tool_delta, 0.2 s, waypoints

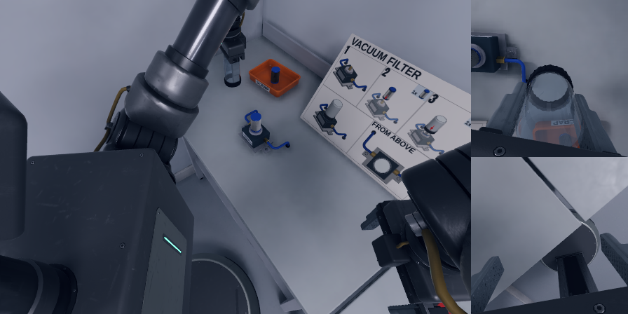R 204 415 69, 0 100 0, 4 0 -100, 110. L -40 490 652, 0 100 0, -38 0 93, 51. Base. Camera 1524, -5 83 55, 100 6 0

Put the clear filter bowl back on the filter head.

R501500500 L496458493500500500493 B500500500
